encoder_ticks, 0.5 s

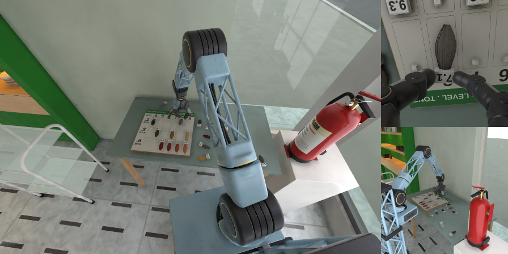R joints -5 51 1 92 -1 37 -55, 783 71 72, 0 0 -100, 48 88 0, 22, tips 0 -24 175, 30 95 176, 0 21 178, -30 95 176. Torso joints 570. Camera 14 186 915, 61 -14 -78, -23 -97 0
1991,2628,2057,3095,2035,2470,1422,22,0,-24,175,30,95,176,0,21,178,-30,95,176,570

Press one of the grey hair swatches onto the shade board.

1962,2664,2079,3042,2006,2485,1384,7,0,-10,170,30,95,176,0,0,169,-30,95,176,570
